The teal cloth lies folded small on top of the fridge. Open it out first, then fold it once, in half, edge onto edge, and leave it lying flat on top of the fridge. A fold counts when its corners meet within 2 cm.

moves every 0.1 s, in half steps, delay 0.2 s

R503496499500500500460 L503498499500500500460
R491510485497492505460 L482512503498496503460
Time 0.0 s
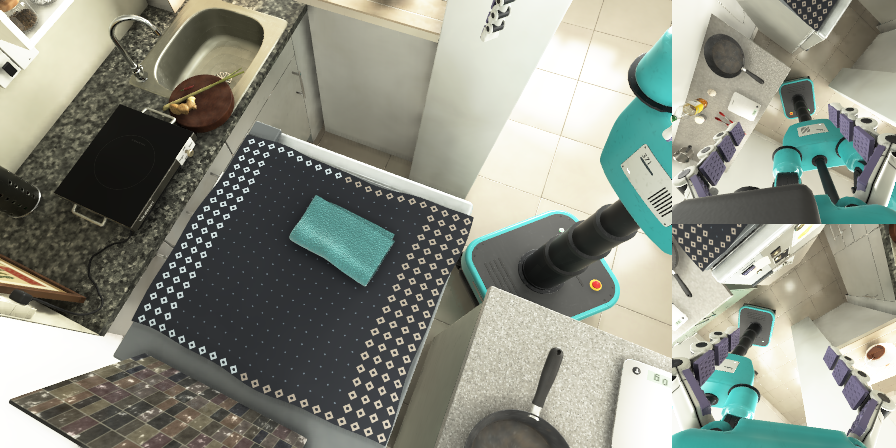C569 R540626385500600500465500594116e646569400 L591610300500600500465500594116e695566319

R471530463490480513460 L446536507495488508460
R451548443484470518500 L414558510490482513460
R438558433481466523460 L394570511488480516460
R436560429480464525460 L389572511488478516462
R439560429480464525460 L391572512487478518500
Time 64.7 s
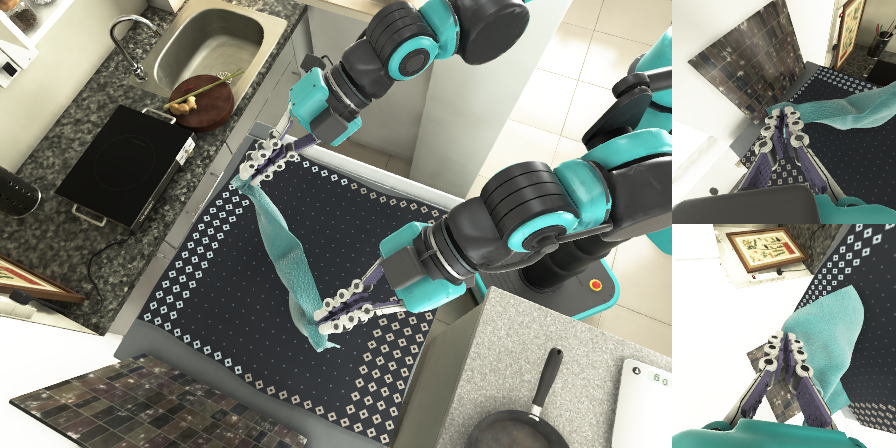C569 R458629319422552466562573471003e609592380 L485629266424558471464500593003e639590307

R475502499421544479500 L461500468493500519500
R475502499426542479500 L462502469494500517500
R484500499446530485500 L474502477494500513500
hold
hold
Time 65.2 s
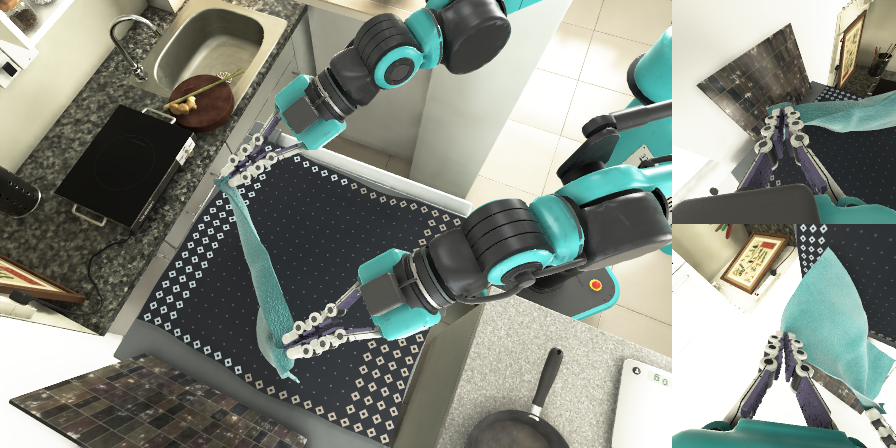C569 R453630319418545464554538425003e606595380 L477629260417547469465500594003e635594305

R505494503498502499500
hold
hold
hold
hold
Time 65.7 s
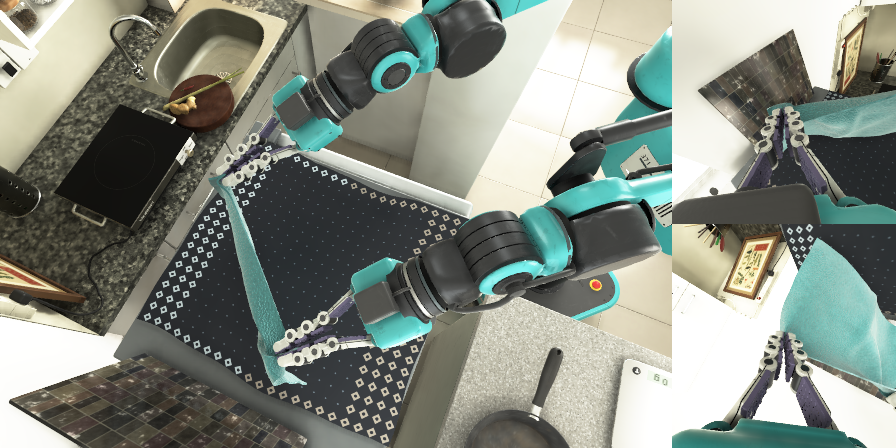C569 R452630319417544465550526417003e605596380 L475629258416544468465500594003e634596304

hold
hold
hold
hold
R508514503 L508514503
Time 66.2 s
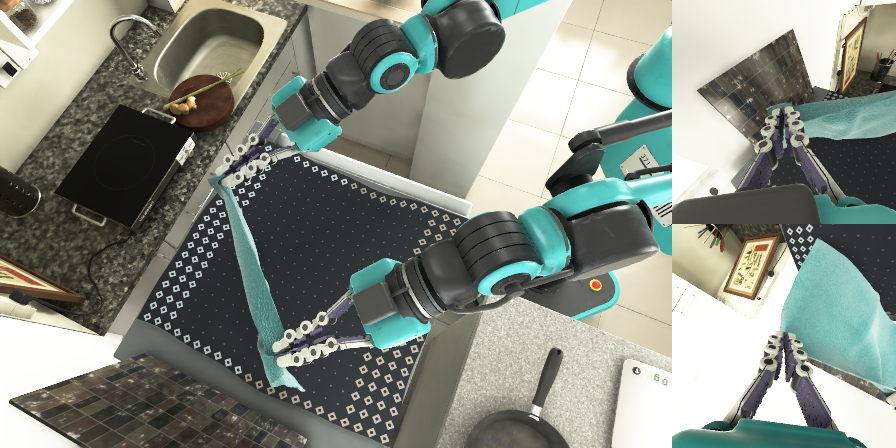C569 R452630319417544465550527417003e605596379 L475629258416544468465500594003e634596304

R514530504 L513530506
R524536508499500497500 L522536509501500498500
R531528510501500494500 L530528512503500495500
R538518514503500492500 L538518514503500492500
R543512515503502492500 L542512517504500490500
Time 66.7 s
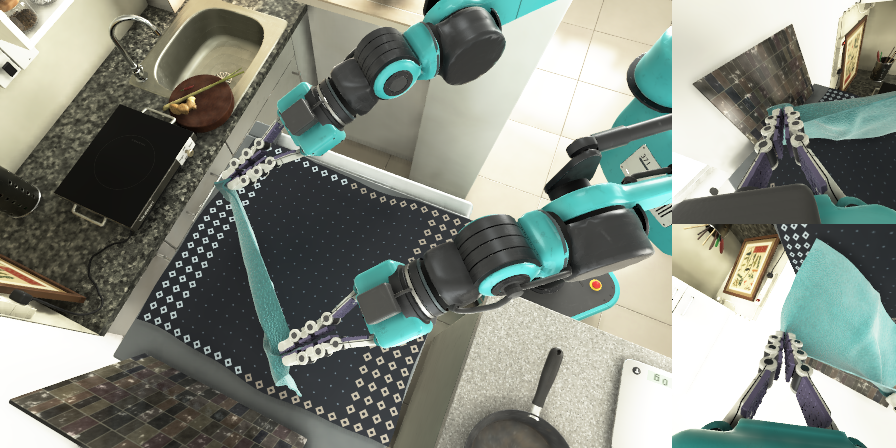C569 R454635319418544464550526417003e607594380 L477634259416544468465500594003e636594305

R544510516503502492500 L544510516503500492500
R544508516503500492500 L543510515503500492500
R543508515505500492500 L543510515503500492500
R542510517505500492500 L542510517503500492500
R544512516504500490500 L544512516504500490500
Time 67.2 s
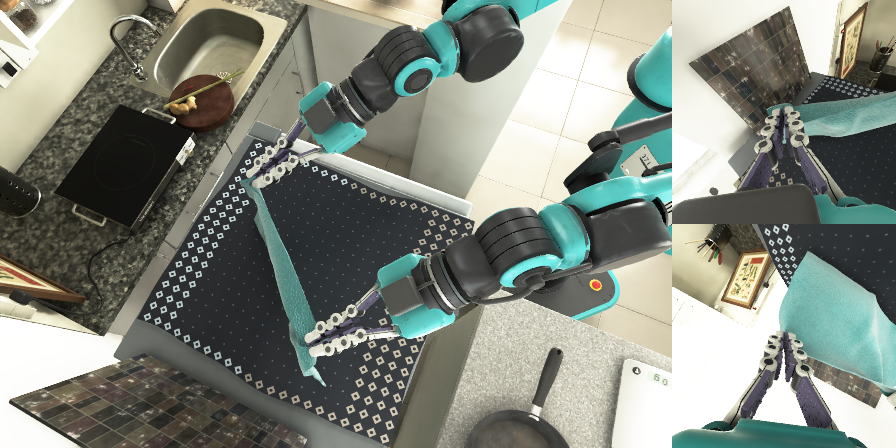C569 R462638322420549466551525418003e613588382 L485637262418549469465500594003e641588306

R548518518503500492500 L546516517504500490500
R551526520505500489500 L550528517505500489500
R556540521507500485500 L554542520507500485500
R561554524507500481500 L559556523507500481500
R563566523508500479500 L563566523508502479500
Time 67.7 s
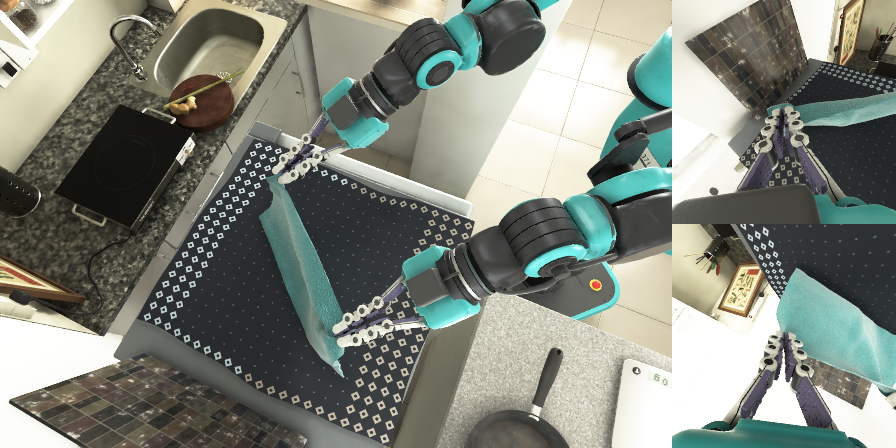C569 R471643326423555467553525419003e618583384 L494642265422555470465500594003e647583308

R565572524509500478500 L565572524509502478500
R567572525509500478500 L565574524509500478500
R567572525509502478500 L565576524509500478500
R567572525508502479500 L565576524508500479500
R565574524508500479500 L565574524508500479500
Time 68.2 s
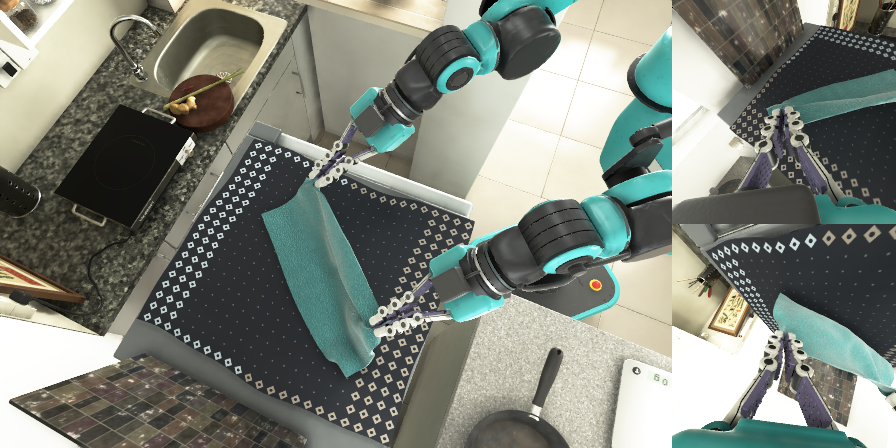C569 R483656330431566470556522420003e621581385 L505655270429566474465500594003e650581309

R565572524510500480500 L563572523507500478500
R562564522508500484500 L559564523506500483500
R556552521506500487500 L553554521504500486500
R538532514 L538532514
hold
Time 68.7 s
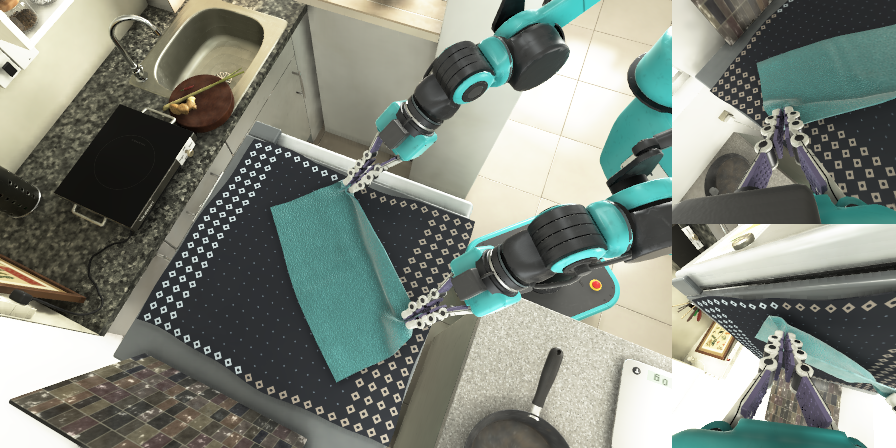C569 R497673335441577475558519421003e624579386 L519672275440577478465500594003e651580309

L510502504
R503498499501500498500
hold
hold
hold
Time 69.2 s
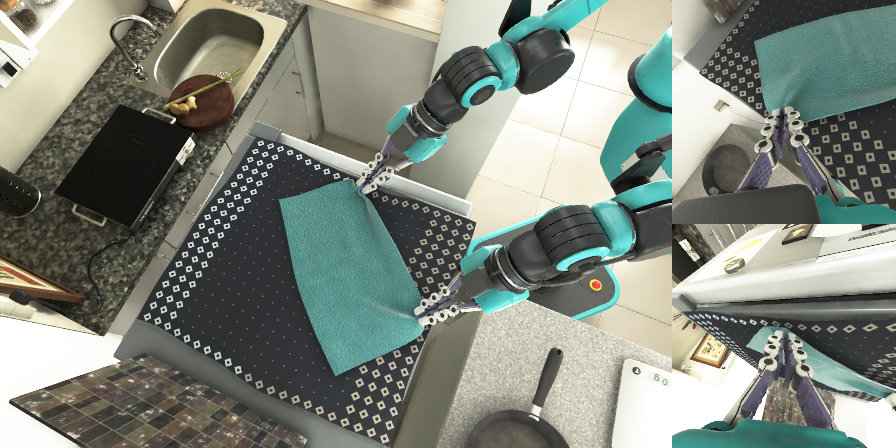C569 R500676336443579476559518421003e624579386 L523676276442579478465500594003e652580310

hold
L503496502
L503496502
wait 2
R503498502500500500525 L504496500500500500525
hold
L503496499
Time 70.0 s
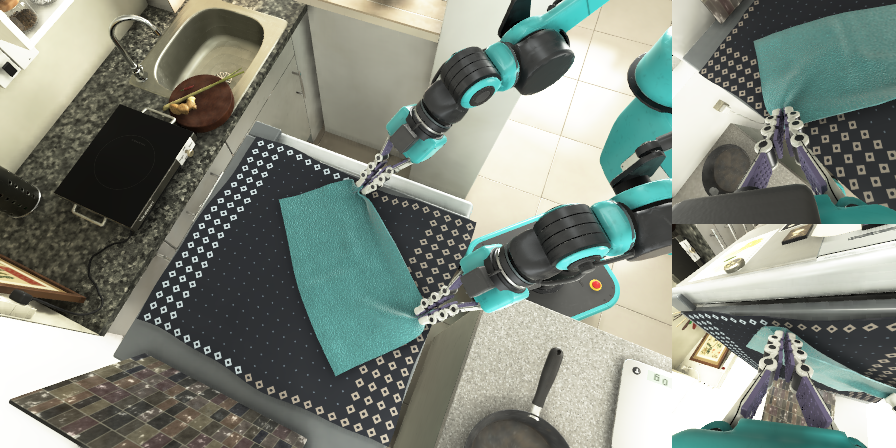C569 R500676336443579476559519421003e624579386 L523676276442579478465500594003e652580310

hold
L502496501
hold
R506482501 L505482503
R512456503 L511456505
R510438504508488503500 L510438504
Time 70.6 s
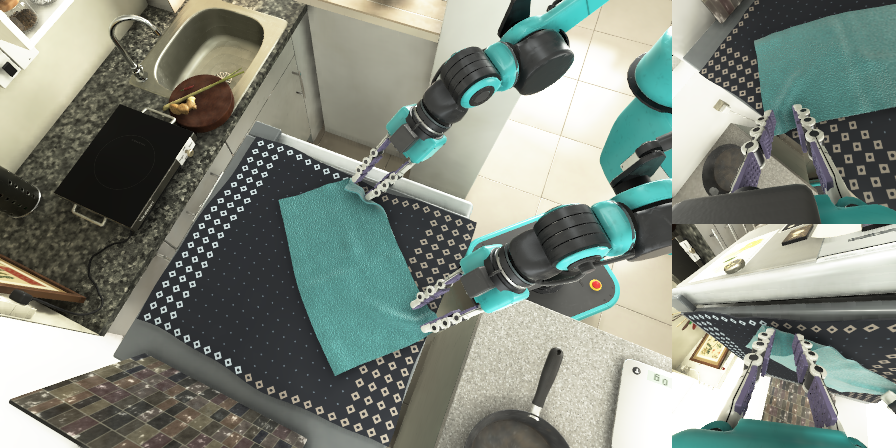C569 R500676336443579476559518421028e624579386 L523676276442579478465500594028e652580310

R500434500522470509500 L501434498
R482444496542446517500 L483444489
R461456490556424523500 L462458481501500503500
R448470484567410528500 L449472475
R444480484571404530500 L446482473
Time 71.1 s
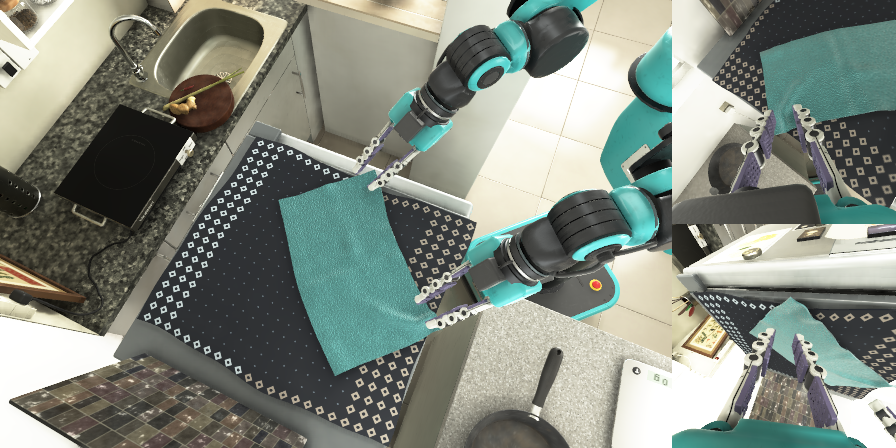C569 R501666337443579477568529432028e628577387 L523665276443579478465501594028e656577311

R446490485572402531500 L448490474499500502500
R449500487572402531500 L450500474
R449510487574402532500 L449510475498500503500
R447518486574402532500 L448518474
R446522485574400532500 L446522473
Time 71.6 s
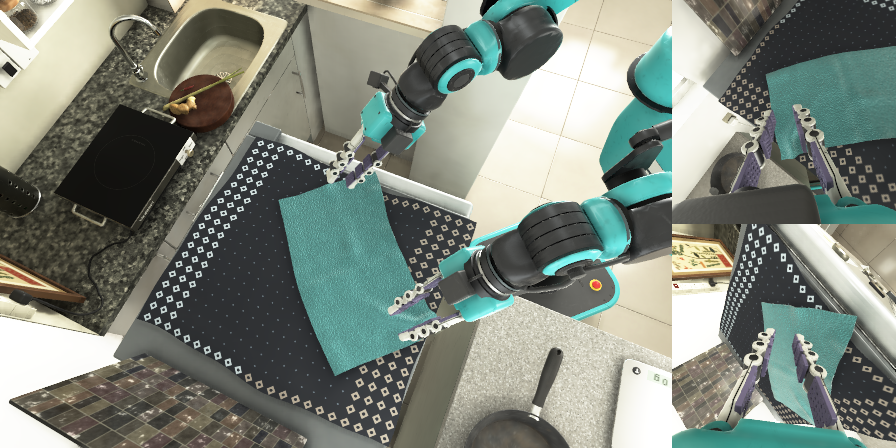C569 R488663333443579479578561518028e619583384 L511663271442579478465500594028e647584307

R445522487572400531500 L446522473
R446520488572402531500 L448520474498500503500
R446518488572402531500 L449520475
R449518487574402532500 L449520475
R447520486574402532500 L449520475501500503500
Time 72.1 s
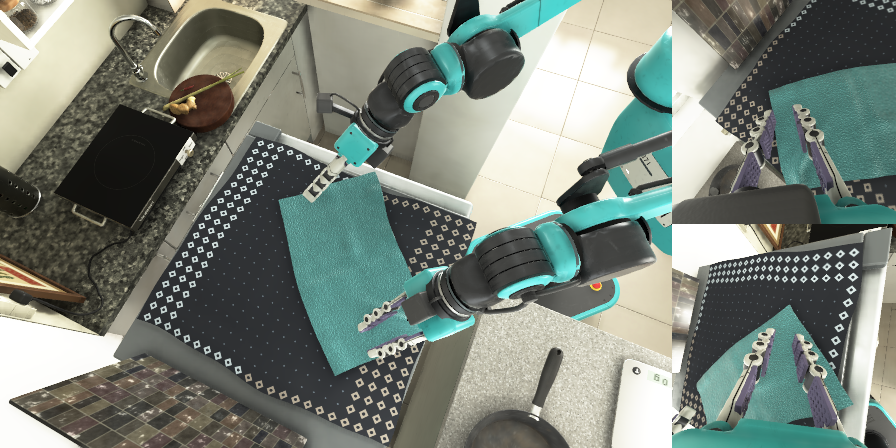C569 R476668330441578479525542587028e609591381 L499668265441578478465500594028e636593304

R457518490561418527500 L457516478
R474510493539448517500
L492502495
hold
hold
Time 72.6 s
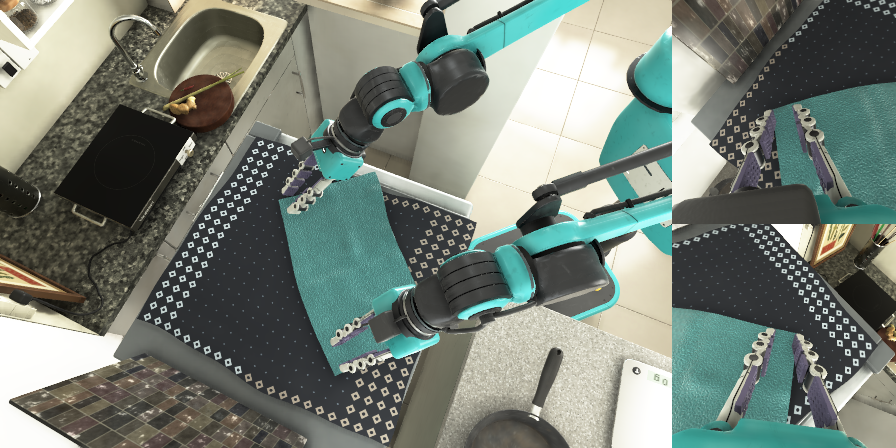C569 R466672328440577478467501594028e603599379 L489672261440577478465500594028e630601302

hold
R500498500
hold
L501498498
R501496503 L501496498
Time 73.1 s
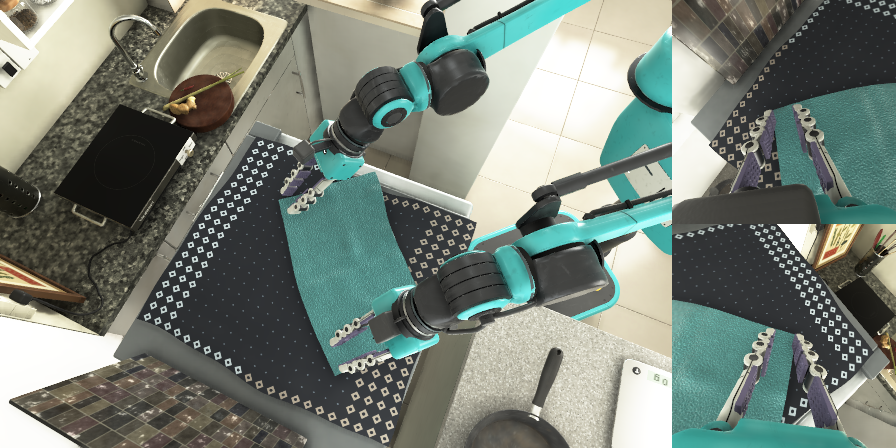C569 R466672328440577478465500594028e603599379 L489672261440577478465500594028e630601302

L501496498
hold
hold
R493508496500506500500 L494506499499498502500
R487516494500510500500 L488514497499494502500
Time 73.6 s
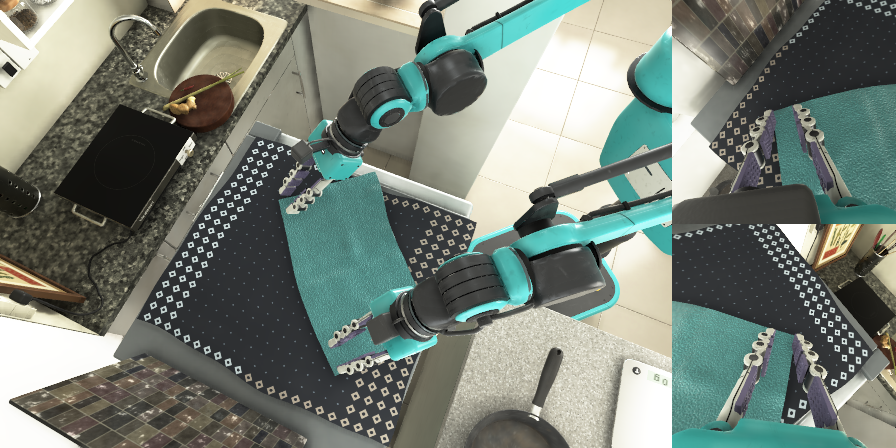C569 R466672328440577478465500594028e603599379 L489672260440577478465500594028e629602302

R480524490500514500500 L480522497498492503500
R479526492500514500500 L478524493498492503500
R485524493 L484522495
R495520497 L494518499
R503514499 L502512501500498500500
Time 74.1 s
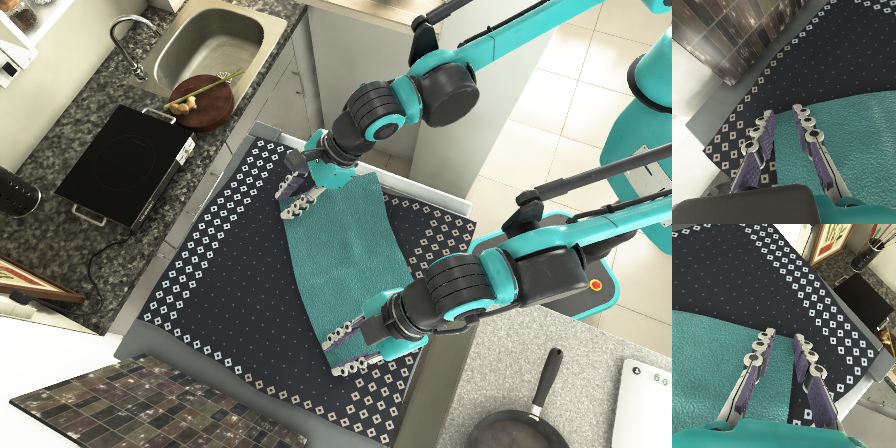C569 R462677327438577482472500596028e599604376 L485676260440576474461500592028e626607302

R506508501 L505508503
R504508500
R500508500
L498504499
hold
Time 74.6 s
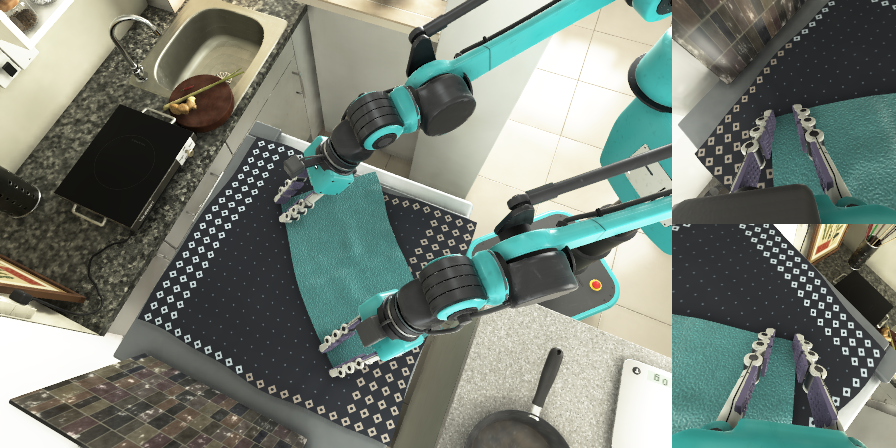C569 R462679327437576483474500596028e599605376 L485678260440575474460500592028e625608302

hold
hold
R498506499
R498504499
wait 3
R500504500501500498490 L500502500500500500490
R500502500501500498490 L500502500500500500490
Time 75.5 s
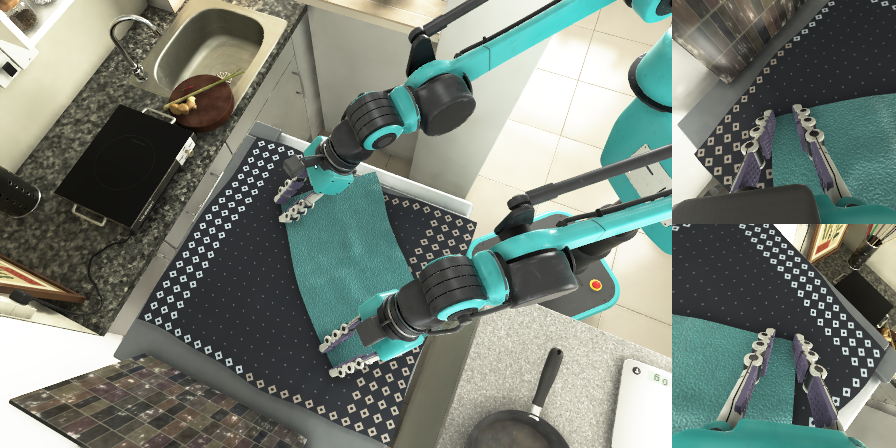C569 R462679327438576483474500596028e599606376 L485678260440575474460500592028e625608301

R500502500500500500490 L500504500500500500490
hold
R500500500 L501502498
hold
R500500500501500498491 L501502498499500497491
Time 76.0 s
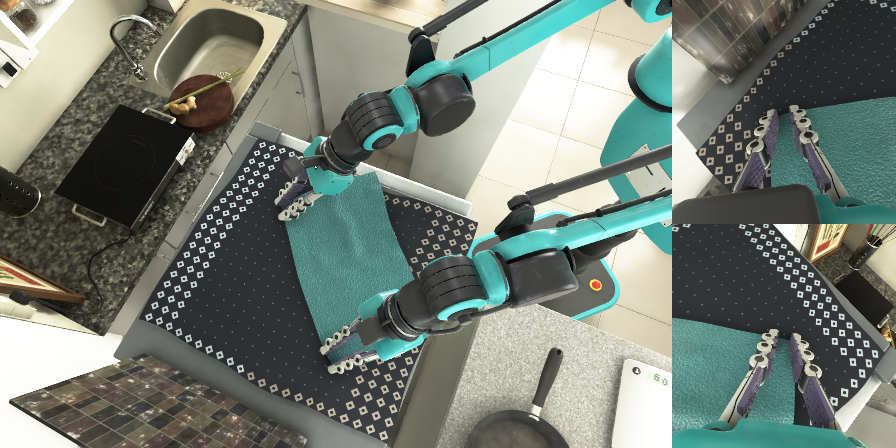C569 R462679327438576483474500596018e599605376 L485679260439575474460500592018e625608302

R500500500501500498491 L501502498499500497491
R501500503501500498494 L501502498499500497495
R501500503500500500494 L501502498500500500494
hold
hold
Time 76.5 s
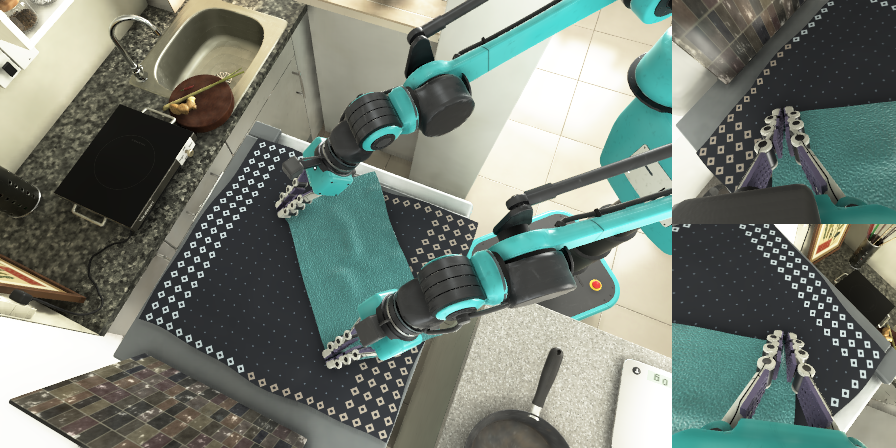C569 R462679326438577483473500596006e599605376 L485679260440575474460500592003e625608302

hold
hold
L502502497
R501502503
hold
R501500503
hold
hold
hold
hold
hold
hold
L502504497
hold
L502502497
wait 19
L502504497
hold
L502502497
R501502503
hold
R501500503
hold
hold
hold
hold
hold
hold
R512474503504488505500 L514474504496506500500
R524446503508476510500 L527446510490512501500
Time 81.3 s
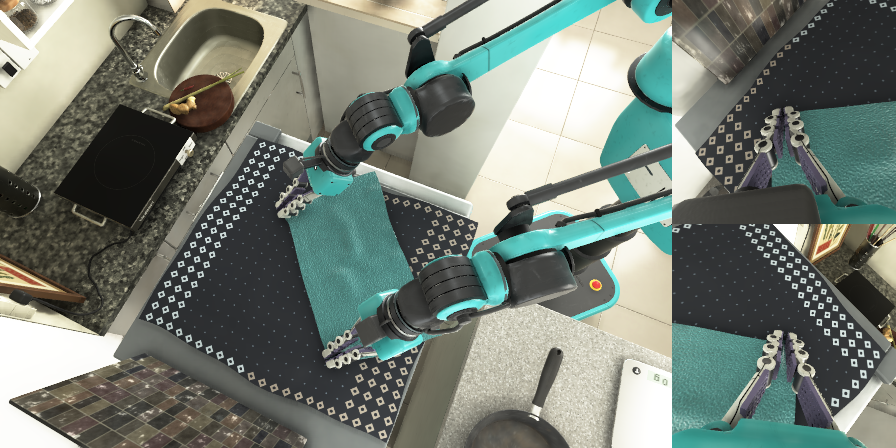C569 R462679326438576483473500596006e599605376 L485679260439575474460499592003e625608302

R535422505510464514500 L537420516486516503500
R541408507511462516500 L544406520485518505500
R536404506511462521500 L540402518484518507500
R526406504510462525500 L529404514482516510500
R514408500508464529500 L515404510480514513500
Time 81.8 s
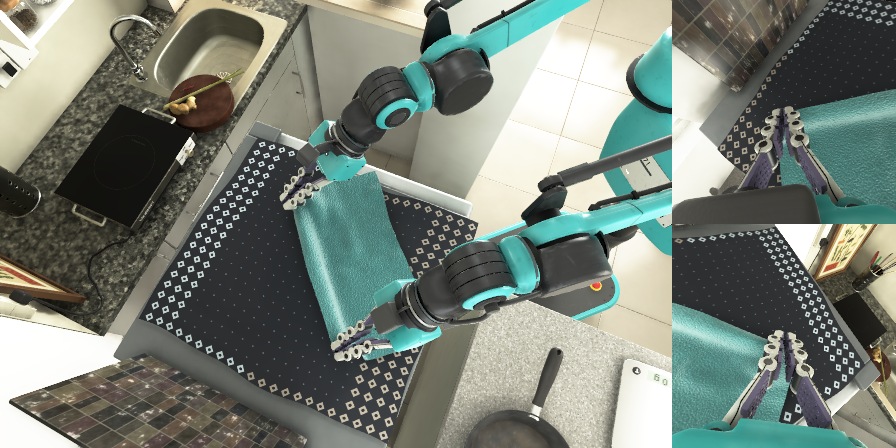C569 R468665326436572474454491588003e606594380 L491665263435572475470506595003e634595304

R507408500508466533500 L506404506478514517500
R501408498507468535500 L500402504476514520500
R497408498505468536500 L494404501475512522500
R480414490507468535500 L478410493476512520500
R461422483507470530500 L459420486478510517500
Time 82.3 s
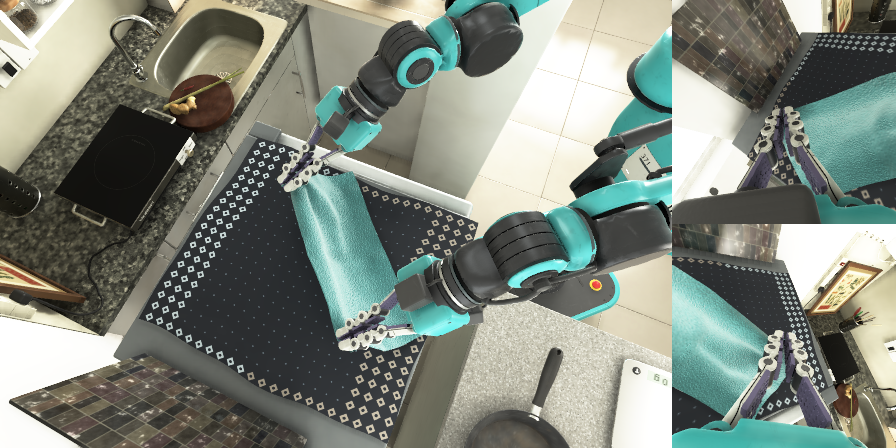C569 R469647326429559461437474574003e614586385 L492645264424559472478518596003e643586307

R438436475509472527500 L435432476478510512500
R425450469510474525500 L424446471480508509500
R430472473508478521500 L430468473483508508500
R449492480506484518500 L449488480487506506500
R481510493503490511500 L479508492
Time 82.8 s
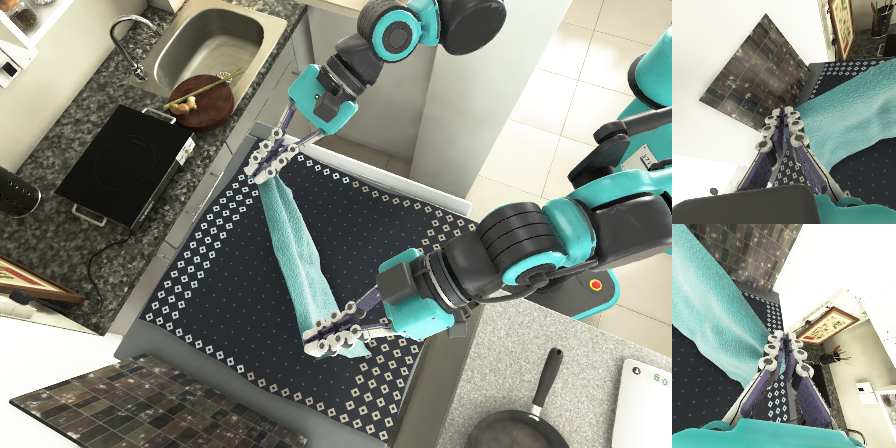C569 R457635321428549450431457558003e606593384 L479632260418548469483531594003e637592305

R509524501 L508522503
R530526509502498501500 L530526509500500500500
R541524514504500498500 L541524514501500498500
R546518517 L547518515503500495500
R549516519503500495500 L550516517501500494500
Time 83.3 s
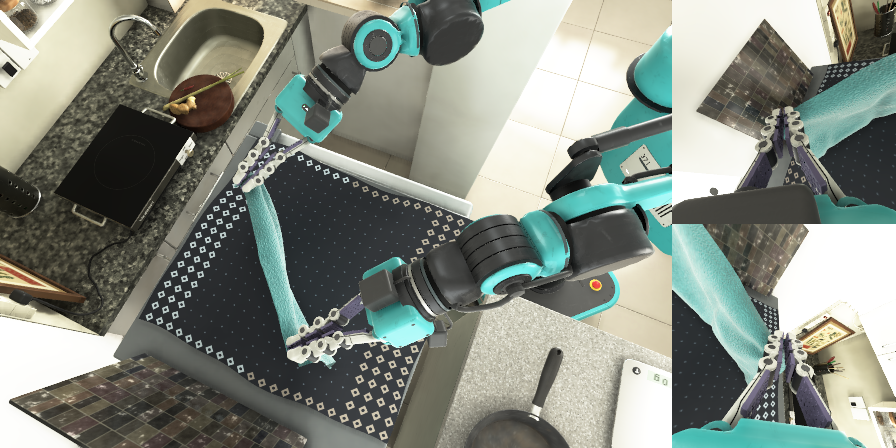C569 R457639321429546448430453554003e605594385 L479636260417546469484533593003e637593305

R550514517503500495500 L550514517501500494500
R552512518503500495500 L552512518501500494500
R552512518505500496500 L552512518501500494500
R552512518505500496500 L552512518501500494500
R552512518505500496500 L552512518501500494500
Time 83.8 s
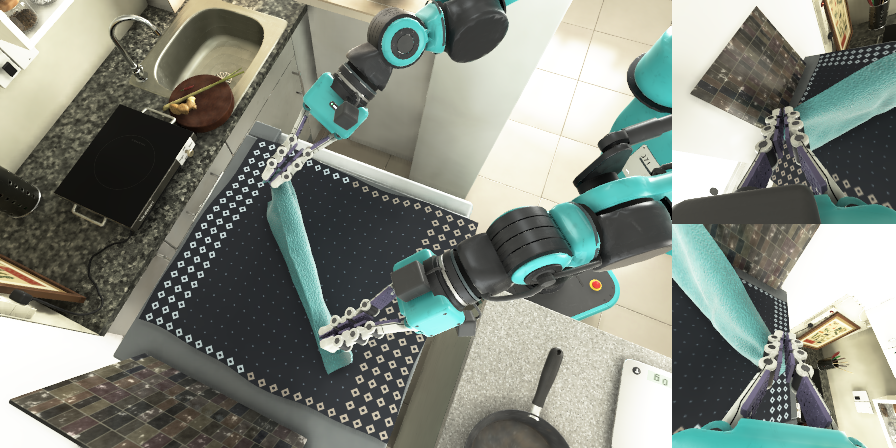C569 R467643325430549449429454553003e612587387 L489640264418549470485533593003e644586307

R552512518503500495500 L552512518503500495500
R552512518503500495500 L552512518503500495500
R551512520504500493500 L552514518503498495500
R551518520504506490500 L552520518505496492500
R549526519500512486500 L552530516510494492500
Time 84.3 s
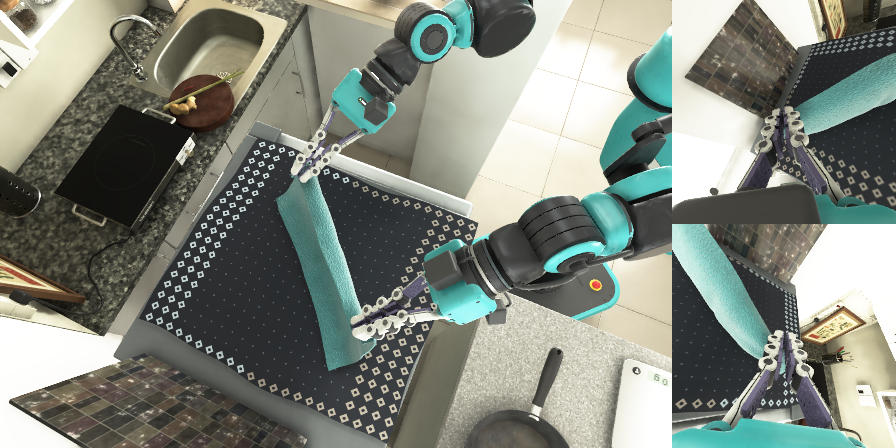C569 R476646328431552450428455552003e618582389 L498643267420552471486532594003e650581309

R549538519497520479500 L550540515515492488500
R548546518494528472500 L550552515520490487500
R548552518493534470500 L548556514523488486500
R545554519491536469500 L548560514523486486500
R539552517490536470500 L543558510523486486500
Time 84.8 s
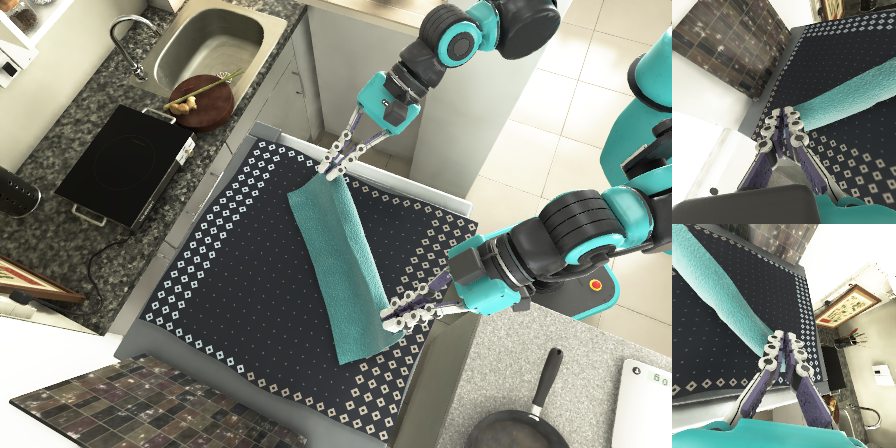C569 R486653332433560457429466562003e624579390 L509651271425560472484524596003e654578310

R529546514489538472500 L532552508522486488500
R504536505488538474500 L508542498521486489500
R480528494488536478500 L481532488519486493500
R453522485486534482500 L455526477517486496500
R437520477485532486500 L440524472514486500500
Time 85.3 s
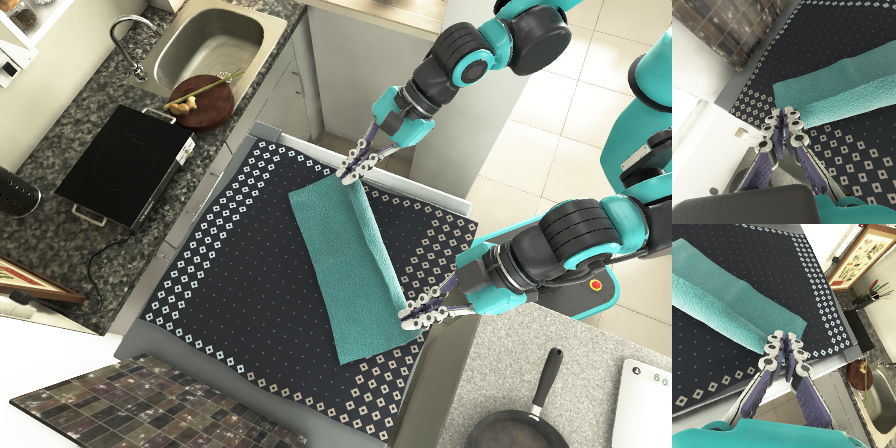C569 R491663335436570469444485581003e625578388 L515663272434570475475511596003e654579310

R430522475485532490500 L432526469513486501500
R434524477485530493500 L437528472511488502500
R455516486 L457520482508492503500
R478506493 L479508492
R497498501497504501500
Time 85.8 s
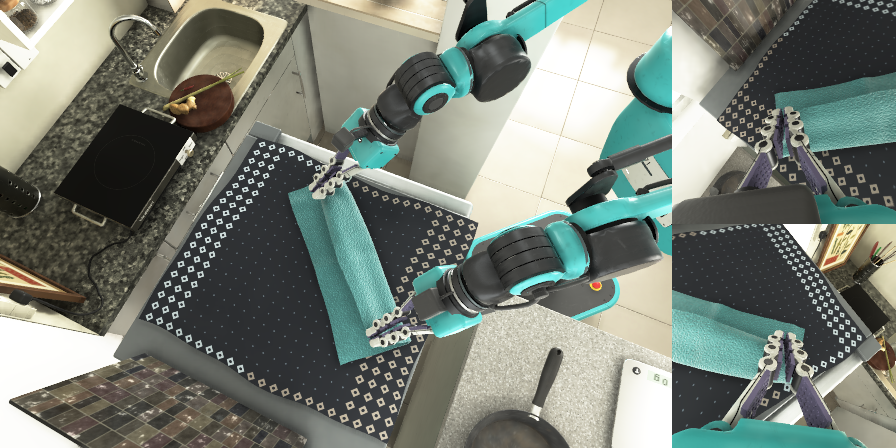C569 R477669330437573476464499593003e612589382 L500670266437574476466501594003e640589305

hold
L506494501499500502500
L503498499
hold
hold
